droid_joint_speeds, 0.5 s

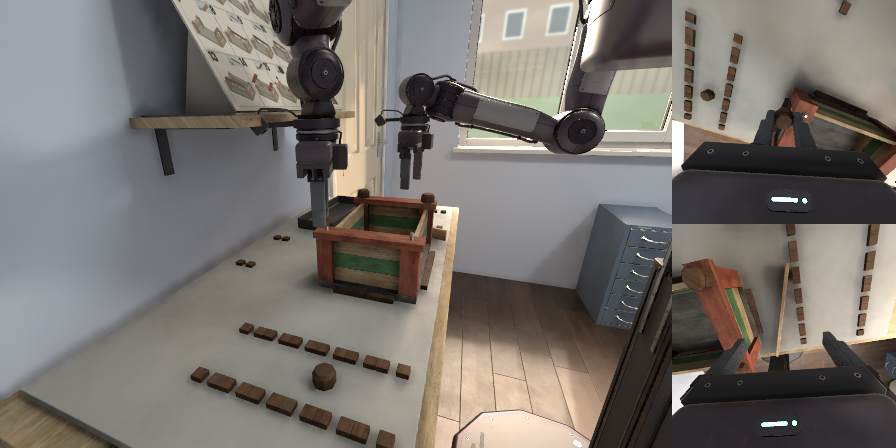R joints 3 -8 -14 104 -20 -110 33, 437 -80 153, 0 0 -100, 0 -100 0, 110. L joints 79 51 -95 89 -76 -7 149, 495 282 161, 0 0 -100, 37 -93 0, 26. Torso joints 946. Camera 251 702 323, 43 -83 -34, -89 -45 -3

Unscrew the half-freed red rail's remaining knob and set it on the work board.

[0.00, 0.00, 0.01, 0.00, 0.00, 0.00, -0.01, 0.00, -0.10, 0.32, -0.06, -0.09, 0.20, 0.03, -0.76, 1.00, 0.000]
